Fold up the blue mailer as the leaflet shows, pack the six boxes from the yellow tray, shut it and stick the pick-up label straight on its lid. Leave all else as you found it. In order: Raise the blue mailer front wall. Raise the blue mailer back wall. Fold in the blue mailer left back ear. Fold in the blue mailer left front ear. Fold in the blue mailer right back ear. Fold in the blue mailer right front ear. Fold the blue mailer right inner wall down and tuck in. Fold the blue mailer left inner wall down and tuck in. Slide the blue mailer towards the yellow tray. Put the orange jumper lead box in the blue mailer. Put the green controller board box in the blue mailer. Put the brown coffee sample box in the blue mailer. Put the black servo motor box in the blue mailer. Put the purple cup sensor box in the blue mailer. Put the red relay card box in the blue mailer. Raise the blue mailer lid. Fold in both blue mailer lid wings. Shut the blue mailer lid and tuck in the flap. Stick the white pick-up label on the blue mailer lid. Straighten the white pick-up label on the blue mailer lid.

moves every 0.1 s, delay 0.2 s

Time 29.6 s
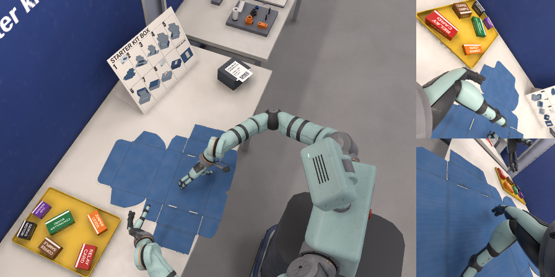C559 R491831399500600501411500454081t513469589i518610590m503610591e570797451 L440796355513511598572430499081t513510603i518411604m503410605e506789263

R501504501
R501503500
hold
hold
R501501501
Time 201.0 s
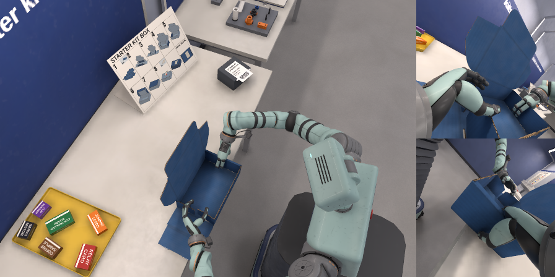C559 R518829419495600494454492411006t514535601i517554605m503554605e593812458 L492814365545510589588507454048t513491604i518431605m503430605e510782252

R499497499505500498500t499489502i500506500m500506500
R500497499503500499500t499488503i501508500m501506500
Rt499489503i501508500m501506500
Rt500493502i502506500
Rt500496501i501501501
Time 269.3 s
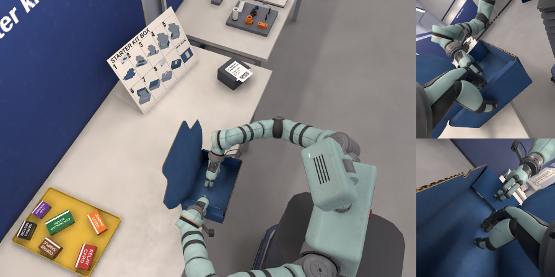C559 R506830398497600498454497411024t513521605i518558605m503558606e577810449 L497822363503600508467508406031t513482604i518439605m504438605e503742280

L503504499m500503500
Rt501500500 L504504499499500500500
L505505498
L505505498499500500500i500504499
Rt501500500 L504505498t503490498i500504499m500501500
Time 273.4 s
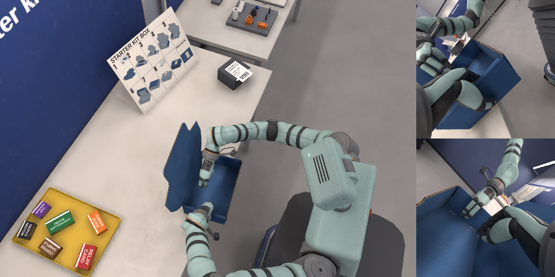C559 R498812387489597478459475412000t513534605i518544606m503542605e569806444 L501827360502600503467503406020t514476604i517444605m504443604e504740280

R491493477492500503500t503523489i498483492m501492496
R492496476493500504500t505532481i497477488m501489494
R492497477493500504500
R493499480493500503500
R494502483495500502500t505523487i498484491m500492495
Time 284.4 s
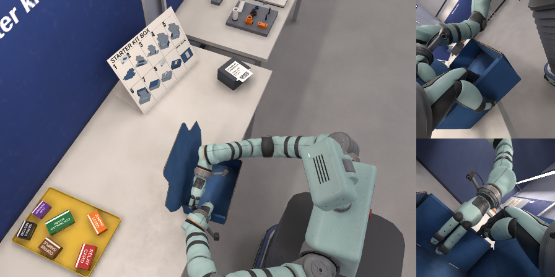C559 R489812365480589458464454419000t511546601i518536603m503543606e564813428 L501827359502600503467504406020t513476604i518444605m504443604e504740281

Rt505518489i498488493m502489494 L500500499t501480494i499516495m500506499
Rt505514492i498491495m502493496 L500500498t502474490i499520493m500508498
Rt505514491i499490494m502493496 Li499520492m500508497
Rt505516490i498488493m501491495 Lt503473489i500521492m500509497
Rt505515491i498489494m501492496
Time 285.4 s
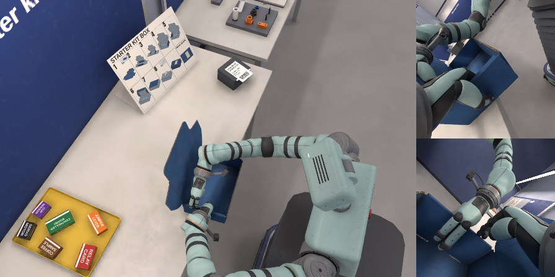C559 R489812365480589458464454419000t511550599i517535603m503539604e564813428 L500827359502600503467503406004t513467602i517451604m504450603e504740280

Rt505514491i499487493m501493496
Rt505519487i498484491m501491495 Lt503477489i500519491m499507497
Rt505519487i498484491
Rt505518488
Rt505517489i498487492
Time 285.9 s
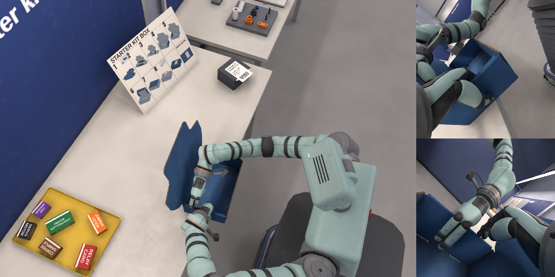C559 R489812365480589458464454419000t512549599i517534602m504539603e564813428 L500827359502600503467503406004t512468603i517452604m504451603e504740280

Rt503501500i500498499m500501501
hold
Rt502500501i499498499
Rt502499501i499498499m500502501
Rt502497502i499499500m500503502
Rt504509495i499490495m500498499
Rt503508496i498491496m500499500
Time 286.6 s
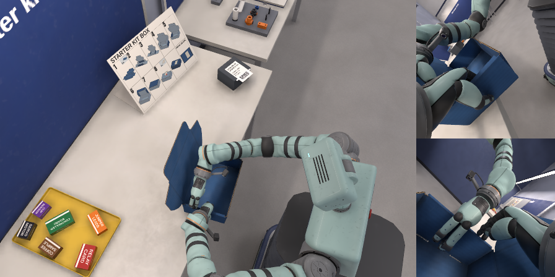C559 R489812365480589458464454419000t511549600i518538604m504536602e564813428 L500827359502600503467503406004t513468603i518452604m503451603e504740280

Rt503504498i499493497m500500501
Rt503501500i499497498m500502501
Rt502489505i499504502m500505503
hold
Rt503506496i499492496m500499500 Li499518491m501508496
Rt503506496m500500501
Rt503505497i499493497
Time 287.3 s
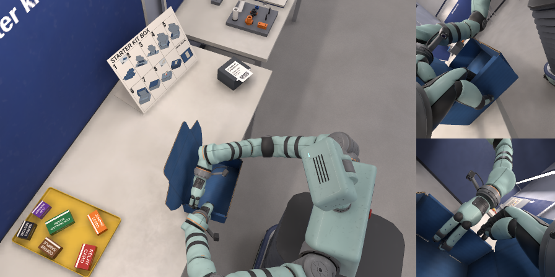C559 R489812365480589458464454419000t511548600i517538604m504536602e564813428 L500827359502600503467503406004t513468603i518452604m503451603e504740280

Rt504510494i499491495m500499499
Rm500499499
Rt503505497i499494497m500501500
Rt505513492i499490494m501498499
Rt506515491i499488493m501497499
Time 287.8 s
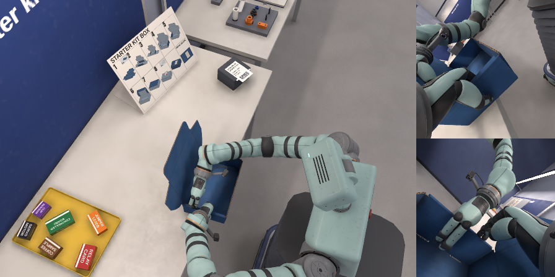C559 R489812365480589458464454419000t510549599i517534602m503536601e564813428 L500827359502600503467503406004t512468603i515452604m503451603e504740280

Rt506518488i499486491m501496498
Lt502485494i501513495m501505497
Lt500496499i501503499m500501499
Rt505511494i499491495m500499500 Lt500501500i500499500m500499500
Rt505510494
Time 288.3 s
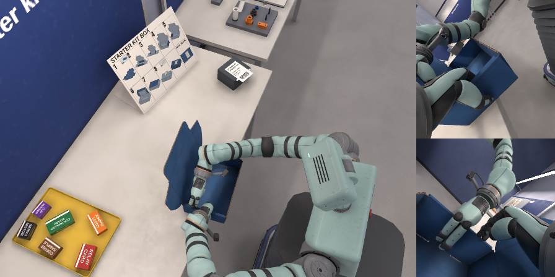C559 R489812365480589458464454419000t510552598i517533601m504534601e564813428 L500827359502600503467503406004t512468603i515452604m503451603e504740280

Rt505509495i499492496 Lt500499500i500501500m500501500
Rt504505497i499493496m500501500 Lt501500500i500501500m500497502
Rt504504498i499493497m500501501 Lt501499500i503499500
Rt504502499i499495497m500502501 Lt502495499i502501500m500499501
Rt505509494i499490494m500499500 Lt501494498i502503499
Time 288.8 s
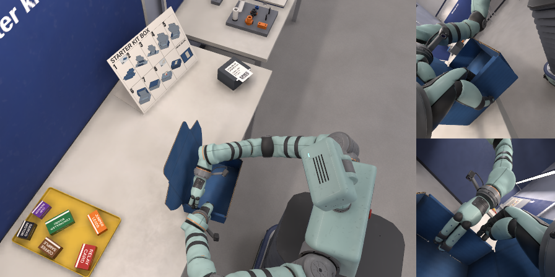C559 R489812365480589458464454419000t511551598i517535603m504534601e564813428 L500827359502600503467503406008t512470603i515450604m503449604e504740280

Rt502493504i499500500m500505503
R501499500t505512492i499488493m500498499 Lt500496499
R501500500t505512493 Lt500497500
R501501500t504508495i499490494m501500500
R501502500t505508495
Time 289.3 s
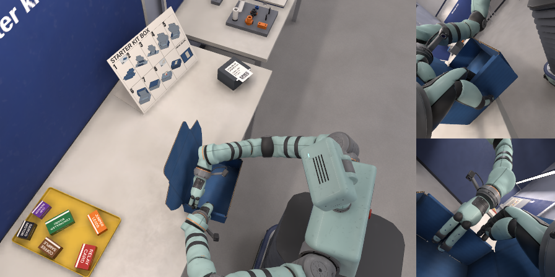C559 R489812365480589458464454419000t511551598i517535602m504534601e564813428 L500827359502600503467503406007t513468603i517450604m503448605e504740280

R501503500t505514491i498486492m501494499e501504495 Lt501498500i500502500
R501504500t503509494i498489494m500495499 Lt501499500i500501500
R501506499t502505498i499492496m500497500 Lt501500500
R501507499t503500500i499495497m500500501 Lt501500500i500499500
Rt502496503i500498499m500502502 Lt501500500m500499500
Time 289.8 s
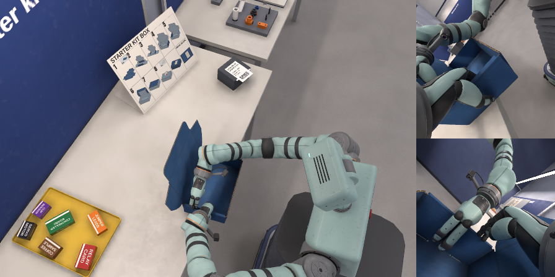C559 R489812365480589458464454419000t511551598i517535603m504532601e564814427 L500827359502600503467503406008t513469604i517449605m503448605e504740280

Rt502492504i500501500m500503502 Lt501500500
R501507499 Lt500501500
Ri499499500
hold
Lt500501500
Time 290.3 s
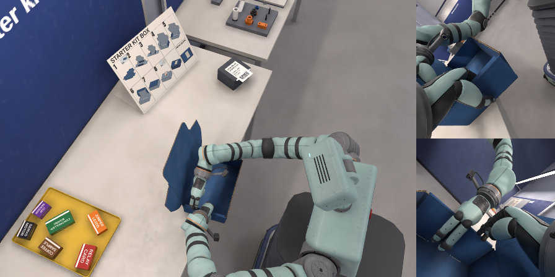C559 R489813365480588458464453419000t512550599i518537603m504533602e564814427 L501827359502600503467503406010t513471604i518448605m503448605e504740280

Lt500502500m500501501
hold
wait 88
R501503499
R501500499
R501497499
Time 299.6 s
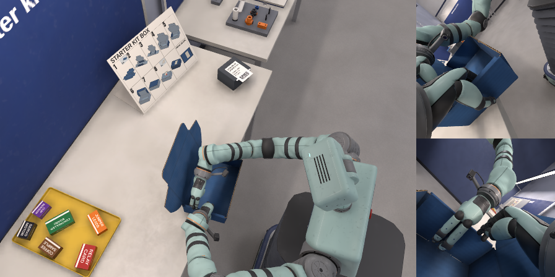C559 R489813365480588458464453419000t512550599i518538604m504533602e564814427 L501827359502600503467503406012t513473604i518448605m503448606e504740280

R501494499
R501494498
R501496498t501487505i500504501m499509503
hold
Rt501490505i500502501m499508503
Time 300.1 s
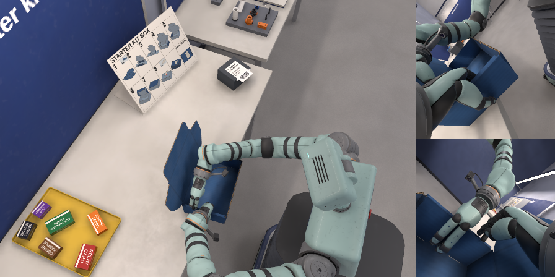C559 R489811365480589459464454419000t511549599i518538604m504533602e563813427 L500827359502600503467503406012t513473604i518448605m503448606e504740280

R501499500t502495503i500498500m500506503
Rt502496502m500505503
Rt502491504i499500500m500506504
Rt501486505i500504501m499508504
Rt501488505i500503501m499507504
Rt502495503i499498499m500505503
Rt502499501i499495498m500504503
Rt502498501i499496498
Rt502495502i500498499m500505503
hold
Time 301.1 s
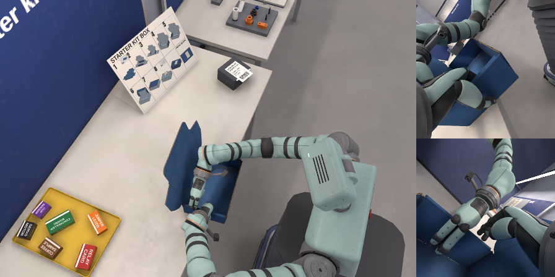C559 R489811364480589458464454419000t511550599i517537604m504534601e563813427 L500827359502600503467503406012t513473604i518448605m503448606e504740280

Rt502499500i499496498m500504502
Rt502501500i499495498m500503502
Rt503504498i499493497m500502501
Rt503505497i499493496
Rt502499500i499496498m500504502
Rt503501500i499495498m500503502
Rt504509495i498490495m500500501
Rt504510494i499488493m500500501
Rt503501500i500495497m500504502
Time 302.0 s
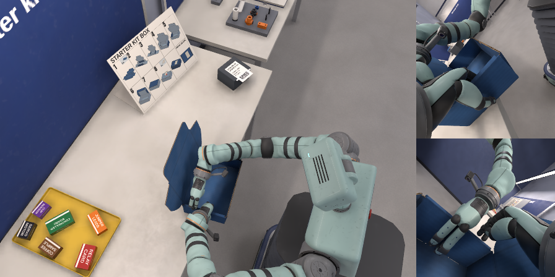C559 R489811364480589458464454419000t512551598i517536603m504533600e563813427 L500827359502600503467503406012t513473604i518448605m503448606e504740280

Rt502491504i500502501m499506503
Rt504508496i499492496m500501500
Rt504510494i498488494m500499500
Rt503505497i499491495m500501501
Rt502495503i500499499m500505503
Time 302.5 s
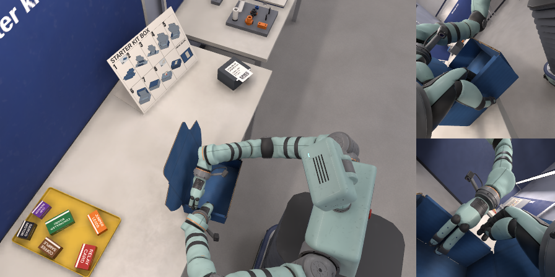C559 R489811364480589458464454419000t511551599i518537604m504534601e563813427 L500827359502600503467503406012t513473604i518448605m503448606e504740280

Rt503499501i500496498m500503502
Rt505510494i499489494m500499500
Rt504509495i499490495m500499500
Rt503505497i498492496m500501500
Rt503501500i499496498m500502501
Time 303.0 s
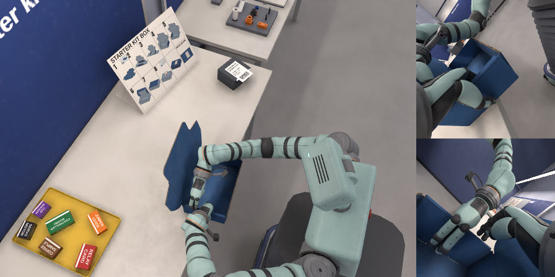C559 R489811364480589458464454419000t512551598i518536603m504534601e563813427 L500827359502600503467503406012t513473604i518448605m503448606e504740280

Ri499495497
Rt503504498i499493496m500501501
Rt504506496i500491495
Rt505508495i500491495m500501500
Rt505509495i499491495m500499500
Rt505512492i499488493m500498499
Rt505512492
Rt504508496i499492496m501500500
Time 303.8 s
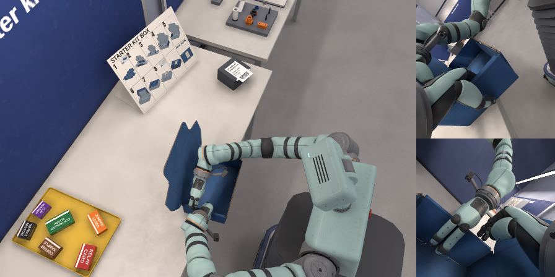C559 R489811364480589458464454419000t511552598i517534602m504534601e563813427 L500827359502600503467503406012t513473604i518448605m503448606e504740280

Rt504513491i498487492m500499499
Rt504513491i498486491
Rt503511493i498486492m500500501
Rt504511492i498487492m500500501
Rt505510493i498488493
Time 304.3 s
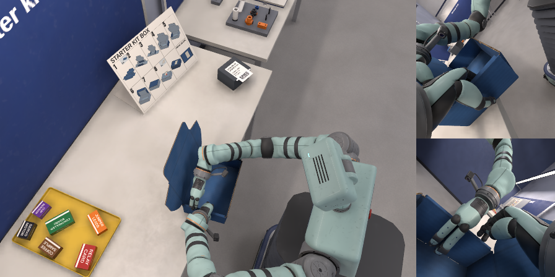C559 R489811364480589458464454419000t512554597i517534602m504532599e563813427 L500827359502600503467503406012t513473604i518448605m503448606e504740280

Rt504506497i499491495m500502501
Rt504508495i499490494m500501500
hold
Ri499489494
Rt505511492i499487492m500500501
Rm500499500
Rt505510493m500500501
Rt505511493m500500499
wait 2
R503490505i499489493m500501501 Lt500496500i500502501m500505500
R505481511t503495502i500502500m499511504 Lt500495500i500503501m500506500
R509478521t501471508i502524505m499526507 Lt500495500i500504500m500506499
R514480531t500457509i501535504m499535507 Lt500500499i500507500m500501499
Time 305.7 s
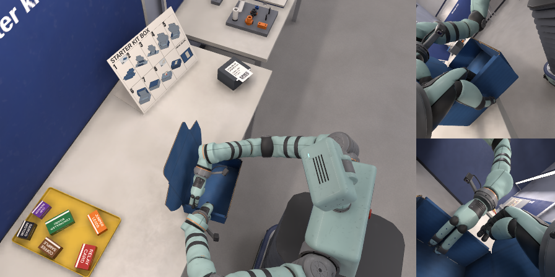C559 R489809366480589459464454419000t511554596i517533602m504532599e563812428 L500827359502600503467503406010t513472605i518449605m503450606e504740280

R517484537t499458509i502533504 Li500507500
R519488541t499460509i501530504m499530508 Lt500493498i500504498m501504498
R520489543t500462509m499526508 Lt502483495i499508496m501507498
R521489543499500499500t500463509i502531507e519498525 Lt503474490i499512493m501509496
R518489540497503497500i502531507 Lt503474489i499514493m500509496
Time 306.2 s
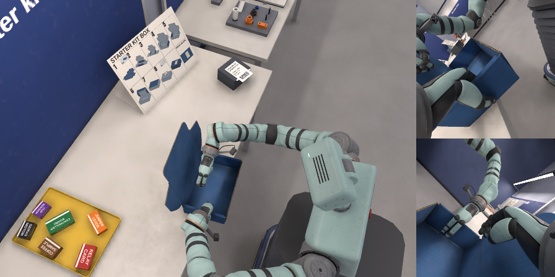C559 R497800385480589459464454419000t513549595i517538599m504541596e569809441 L500827359502600503467503406006t513472604i518454606m503453605e504740280

R515490537495506493500 Li499515493
R510492531492508491500i501531507m499523509
R506494524490510490500
R504495522490511489500i502531507
R504496522491511489500
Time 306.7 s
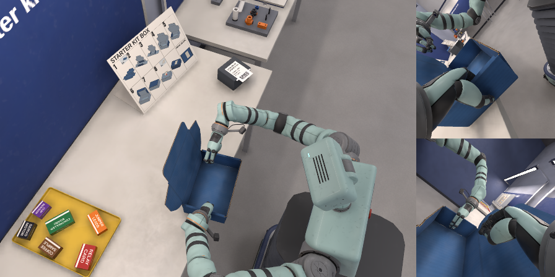C559 R505795404484586451451450429000t513548595i517538598m504543595e580808453 L500827359502600503467503406004t512469604i515453605m503453605e504740280

R505496521491510490500i502530507
R505495521490510490500
R504495522490511489500
R504495521490511489500
R504495521490511490500i502529507e511501505
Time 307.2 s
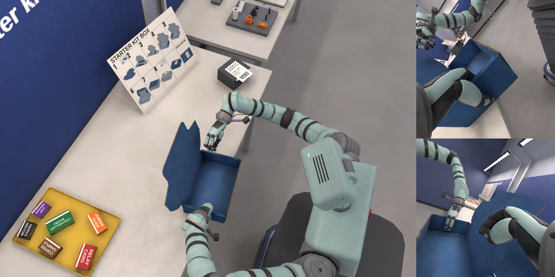C559 R508793415490578438428451451000t513548595i517538597m504543595e588807459 L500827359502600503467503406004t512469604i515453605m503453605e504740280

R504494521490511490500
R505495520490511490500
R506495520491510490500i502530508
R505495520491510489500t501467507m501517505
R504494521490511489500t501485501i499510501
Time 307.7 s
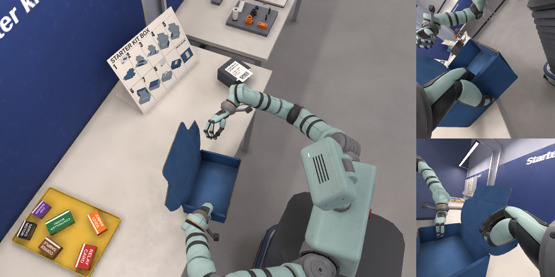C559 R510791427490567426411461477014t511530602i519554603m503559603e597807463 L500827359502600503467503406004t512469604i515453605m503453605e504740280

R504494521490511490500
R503495520491511490500m500502500
R499498518491511490500i499501500 Lt503476489m501510495
R495499517490511490500
R492500516490510490500
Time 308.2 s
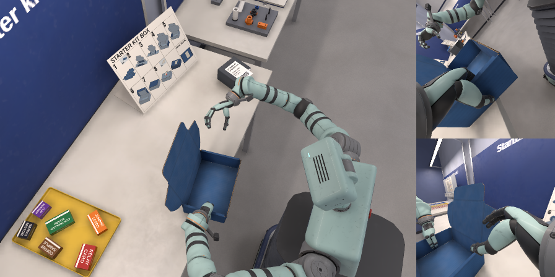C559 R512788438486554417403478502050t513508605i518570605m504570606e605803468 L500827359502600503467503406004t512469604i515453605m502453605e504740280

R491500514491510490500
R490500513491511489500
R490500513490512489500
R490500513490511490500
R490500514491511490500
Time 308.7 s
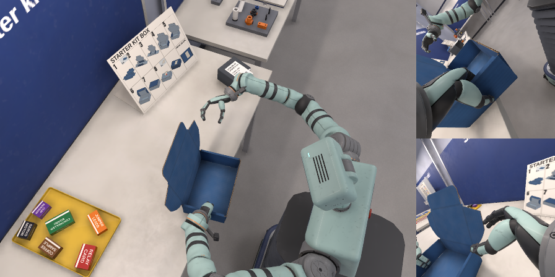C559 R506788446478541411403501525050t513508605i518571605m504571605e606799470 L500827359502600503467503406004t512469604i515453605m502453605e504740280

R491500512492510491500 Lt502477490
R493500510493509492500
R495500508494507494500
R497499505496505496500
hold
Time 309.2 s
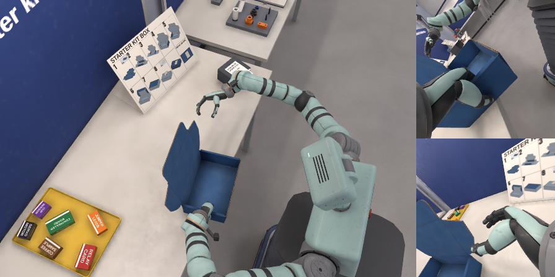C559 R501788453467531411411522540050t513508605i518571605m504571605e605794471 L500827359502600503467503406004t511469604i515453605m502453605e504740280

hold
R501499499
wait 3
R501498498 L501498499
R500498497 L501498498
L501498498
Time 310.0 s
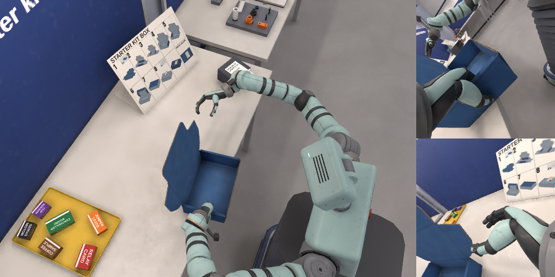C559 R500788454465529411413525542050t513508605i518571605m504571605e605794471 L500827359502600503467503406004t511469604i515453605m502453605e504740280

hold
hold
B502502498
B506509490
B512518480
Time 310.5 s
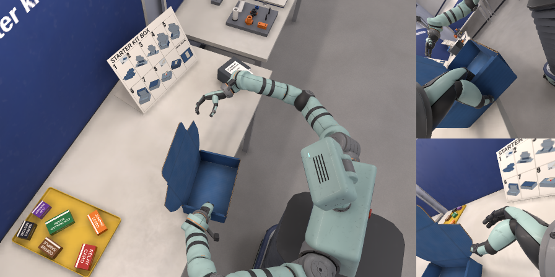C559 R500788454465529411413525542050t513508605i518571605m504571605e605794471 L500827359502600503467503406004t511469604i514453605m502453605e504740280

B520527470
R497499496500500499500 B526535461
R498499498 B531541453
Lt501477490m502510494 B535545448
B537549444
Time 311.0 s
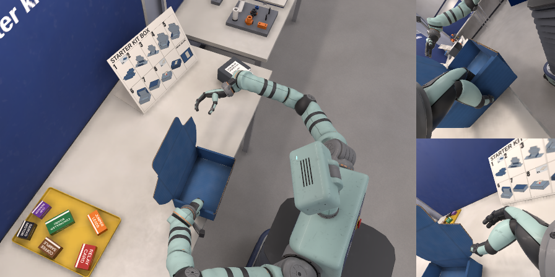C559 R498788458456529415418526551050t513508605i518571605m504571605e604794465 L489827364502600503457503410004t511469604i514453605m502453605e487740284

B538550442
B539550442
B537548445
B534545449
B530540455
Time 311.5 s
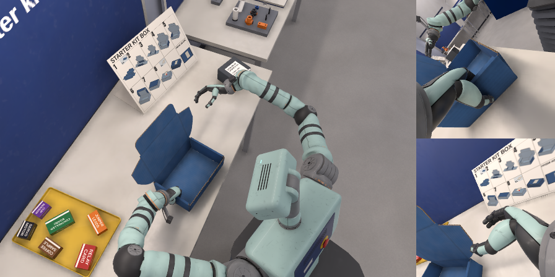C559 R497788467439529427431526568050t513508605i518571605m504571605e602793451 L467827377503600502438503421004t511469604i514453605m502453605e448740299

B525533462
B519525471
L503497500 B512516482
B505507492
hold
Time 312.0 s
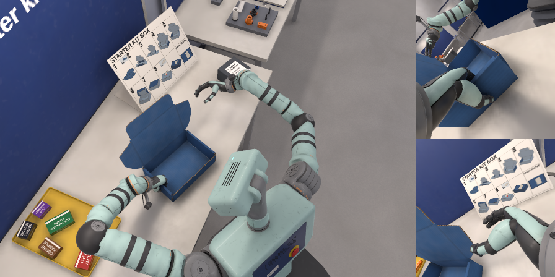C559 R496788473429529436442526577050t513508605i518571605m504571605e599793441 L454827389503600502427503431004t511469604i514453605m502453605e422740316

hold
hold
hold
hold
hold
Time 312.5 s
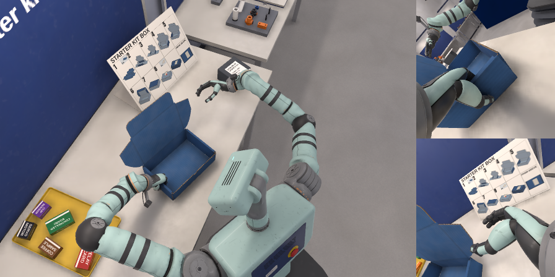C559 R498788474428529437442526578050t513508605i518571605m504571605e598793441 L454827389503600502427503432004t511469604i514453605m502453605e420740318

hold
Lt501481493i502513495m502508496
Lt500493498i501505499m501503499
Lt500501500i499500500m500499500
Li499499500m499499500
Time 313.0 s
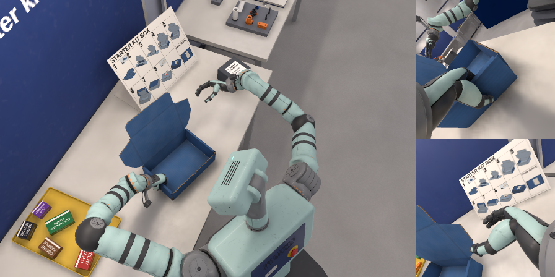C559 R497788474428529437442526578050t513508605i518571605m504571605e598793441 L454827389503600502427503432004t511470604i515453605m502453605e420740318

Lt500501499i499498499m499498499
Lt500502499i500498499m499498499
Lt500504500i500495500m500495500
Lt501511500i500488500m501490500
Lt501514500i502485500m501485500
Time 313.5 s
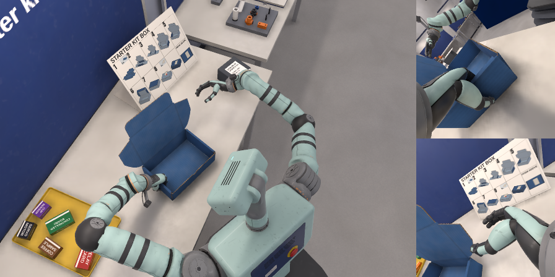C559 R497788474428529437442526578050t513508605i518571605m504571605e598793441 L454827389503600502427503432010t511473604i514450605m501450604e420740318

Lt501517500i503483500m502484500
Lt501515500i503485500m501484500
hold
hold
hold
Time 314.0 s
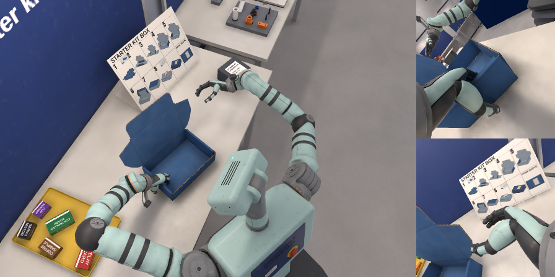C559 R497788474428529437442526578050t513508605i518571605m504571605e598793441 L454827389503600502427503432050t512492604i517429605m503430605e420740318

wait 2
L500498499
L500491499
L500481499
L500472499
L500466498
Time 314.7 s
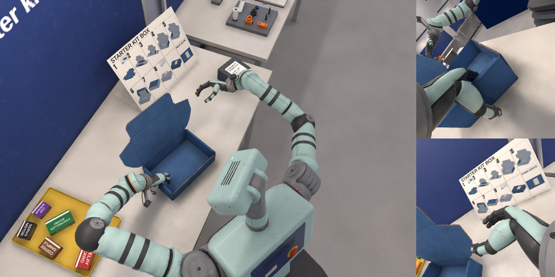C559 R497788474428529437442526577050t513508605i518571605m504571605e598793441 L454825389503600502427503432057t512495604i517426605m503426605e420739317

L495464494500501500500
L488467490500502500500
L478478484499503500500
L470489478499504500500
L466495475500505500500
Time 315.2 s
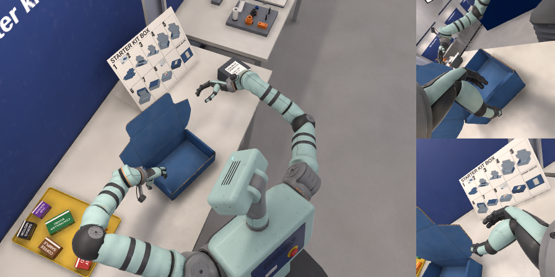C559 R497788474428529437442526577050t513508605i518571605m504571605e598793441 L451808387503600502426503433057t512495604i517426605m503426605e422731309

L465497475500505500500
L464497475499505500500
L464497474499505501500
L464499475499504501500e496512487
L464502477499504501500
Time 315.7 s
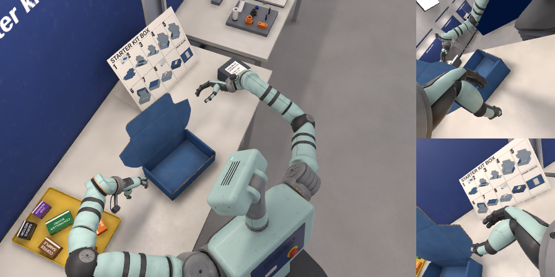C559 R497788474428529437442526578050t513508605i518571605m504571605e598793441 L432805375503600502420503440057t512495604i517426605m503426605e419735295

L464507479
L465510482
L466511483
L466512483
L468512484
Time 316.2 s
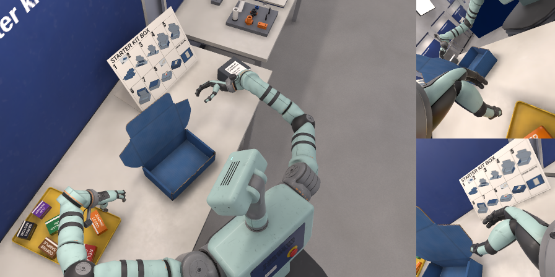C559 R497788474428529437442526578050t513508605i518571605m504571605e598794441 L412808364502600501417503444057t512495604i517426605m503426605e418741289

L471511485
L478508489
L485505493
L493502496
hold
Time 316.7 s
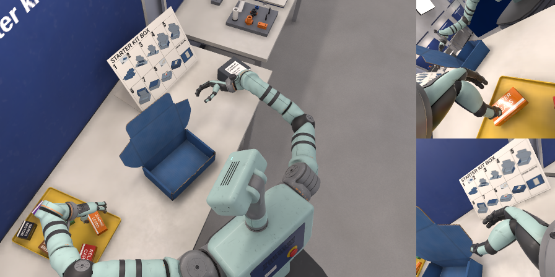C559 R497788474428529437442526578050t513508605i518571605m504571605e598794441 L396814356503600501417503444057t512495604i517426605m503426605e416746291

hold
L501498499
hold
L501500499
L501505498
L501510498
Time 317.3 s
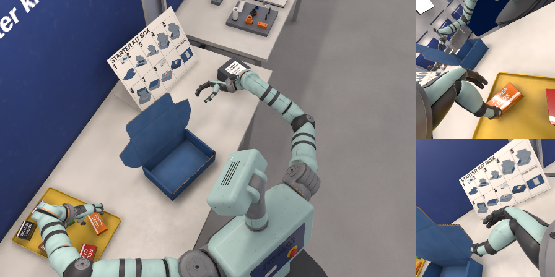C559 R497788474428529437442526578050t513508605i518571605m504571605e598794441 L393815355502600500417502444057t512495604i517426605m503426605e415747292

L501515499
L501518499
L501519499
L501516499e497507511
L501511499500501500500
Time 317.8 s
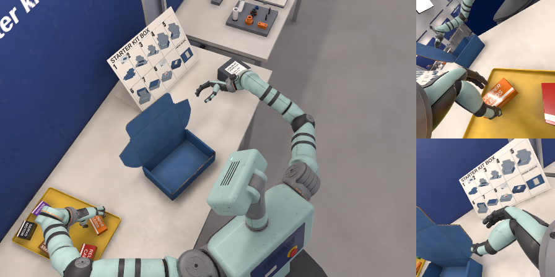C559 R497788474428529437442526578050t513508605i518571605m504571605e598794441 L393824355502600500417502444057t512495604i517426605m503426605e414750293

L502505499
hold
L501499499
hold
L501498499
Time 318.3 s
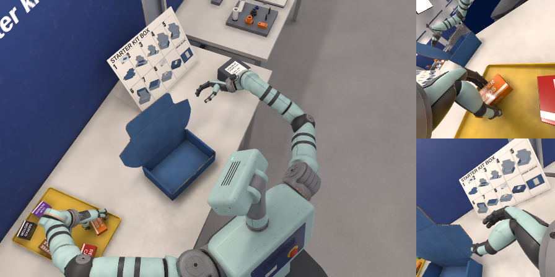C559 R497788474428529437442526578050t513508605i518571605m504571605e598793441 L393829354502600500417502445057t512495604i517426605m503426605e414752295

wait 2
L501498500
hold
L502498500
hold
L501498499
Lt500496500i500503500m501502500
